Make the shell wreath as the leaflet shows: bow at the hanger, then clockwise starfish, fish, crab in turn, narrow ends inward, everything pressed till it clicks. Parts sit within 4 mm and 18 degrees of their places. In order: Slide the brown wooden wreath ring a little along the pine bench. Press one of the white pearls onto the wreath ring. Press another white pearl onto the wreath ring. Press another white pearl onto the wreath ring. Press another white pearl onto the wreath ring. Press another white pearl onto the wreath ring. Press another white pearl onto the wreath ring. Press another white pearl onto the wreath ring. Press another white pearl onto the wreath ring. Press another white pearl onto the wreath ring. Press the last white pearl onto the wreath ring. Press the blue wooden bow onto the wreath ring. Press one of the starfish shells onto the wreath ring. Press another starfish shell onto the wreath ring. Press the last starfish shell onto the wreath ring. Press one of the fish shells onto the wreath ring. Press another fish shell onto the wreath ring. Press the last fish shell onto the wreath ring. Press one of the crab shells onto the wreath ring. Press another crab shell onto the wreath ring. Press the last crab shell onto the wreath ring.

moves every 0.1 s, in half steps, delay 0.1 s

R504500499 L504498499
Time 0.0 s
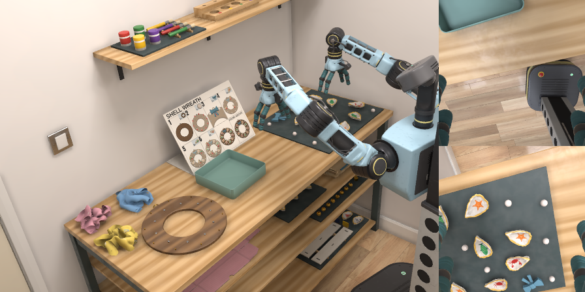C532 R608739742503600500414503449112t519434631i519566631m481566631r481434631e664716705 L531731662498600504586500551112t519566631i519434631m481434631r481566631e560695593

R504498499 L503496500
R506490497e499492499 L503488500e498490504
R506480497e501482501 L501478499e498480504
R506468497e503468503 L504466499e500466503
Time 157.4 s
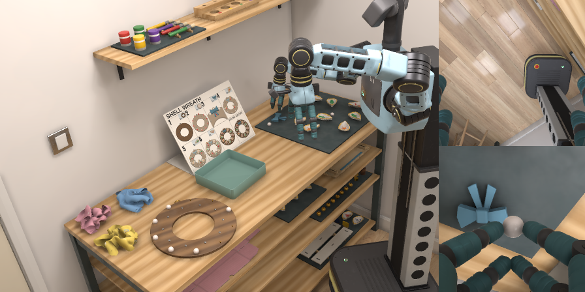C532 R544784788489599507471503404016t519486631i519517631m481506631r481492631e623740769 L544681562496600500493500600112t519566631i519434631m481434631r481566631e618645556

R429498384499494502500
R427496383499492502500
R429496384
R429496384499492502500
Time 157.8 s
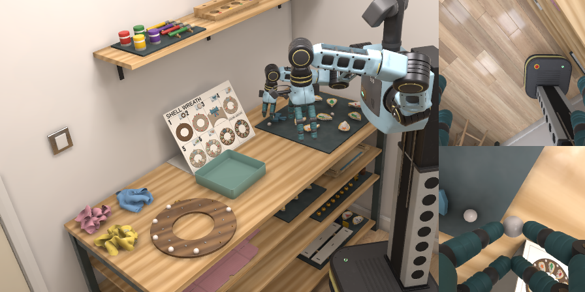C532 R532784769489599506474503403015t519486631i519517631m481506631r481492631e611742764 L544681562496600500493500600112t519566631i519434631m481434631r481566631e618645556

R429496384497492503500
R429498384497492503500
R428498386499492502500
R428498386499492502500
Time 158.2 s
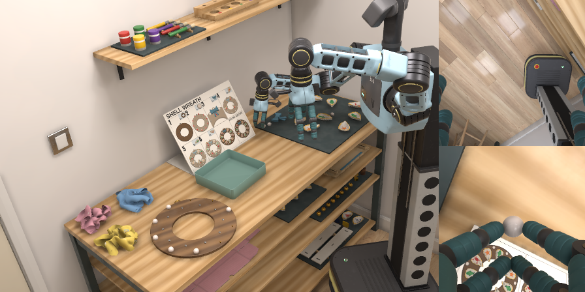C532 R519784749489599505478503402015t519486631i519517631m481506631r481492631e598744756 L544681562496600500493500600112t519566631i519434631m481434631r481566631e619645556

R429498387
R432498387500494503500
R429498387500494503500i500497499
R428498386500492503500
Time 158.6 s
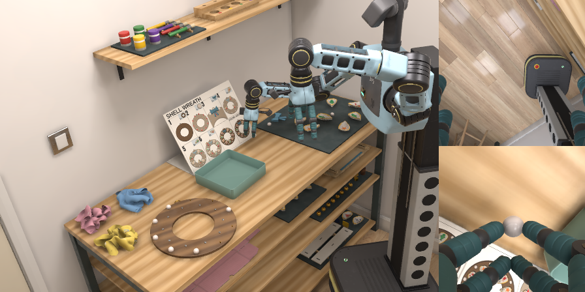C532 R507784730489599505482503402015t519486631i519517631m481506631r481492631e585743743 L544681562496600500493500600112t519566631i519434631m481434631r481566631e619645556

R426498384499492502500
R429500387499492502500
R441506404500494503500
R455512425500494503500
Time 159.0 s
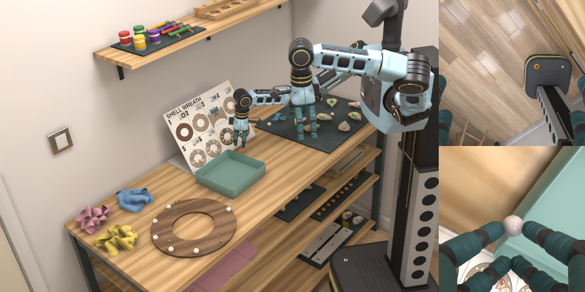C532 R495785711489599504486502401015t519486631i519517631m481506631r481492631e573737728 L544681562496600500493500600112t519566631i519434631m481434631r481566631e619645556

R474510456
R489506478
hold
hold
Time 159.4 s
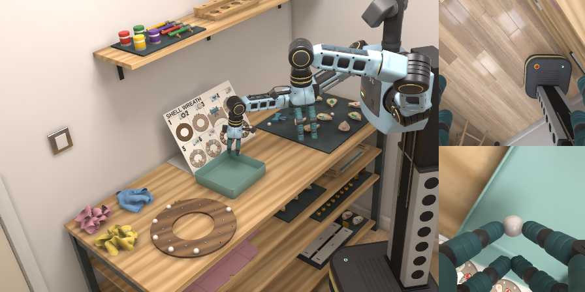C532 R490786703489599504488503401015t519486631i519517631m481506631r481492631e570734723 L544681562496600500493500600112t519566631i519434631m481434631r481566631e619645556

hold
hold
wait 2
R502498504
hold
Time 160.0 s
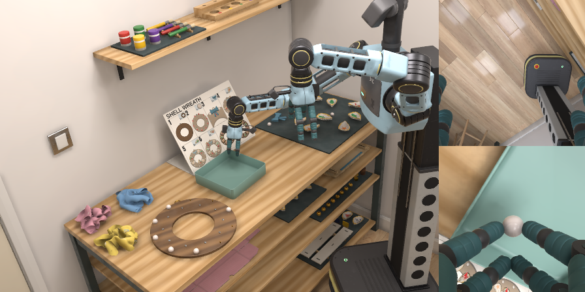C532 R490787703488599504488503401015t519486631i519517631m481506631r481492631e570734723 L544681562496600500493500600112t519566631i519434631m481434631r481566631e619645556

hold
hold
hold
B505504500
B513511500
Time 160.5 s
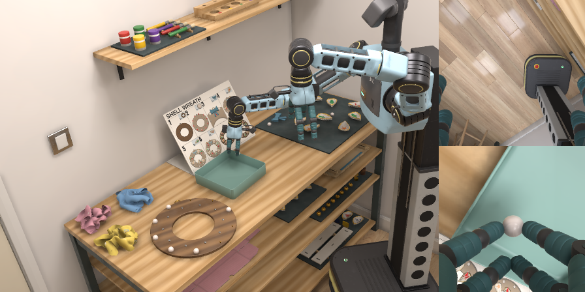C532 R490786704488599504488503401015t519486631i519517631m481506631r481492631e570734723 L544681562496600500493500600112t519566631i519434631m481434631r481566631e619645556

B522519500
B531526500
B538533500
B544538500
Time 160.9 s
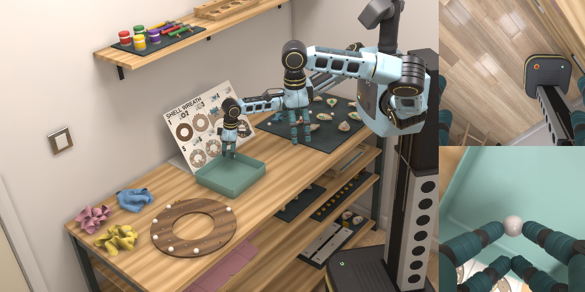C532 R481786694488599504488502401015t519486631i519517631m481506631r481492631e558734711 L535681553496600500493500600112t519566631i519434631m481434631r481566631e607645544

B548542500
B551543500
B551544500
B550543500
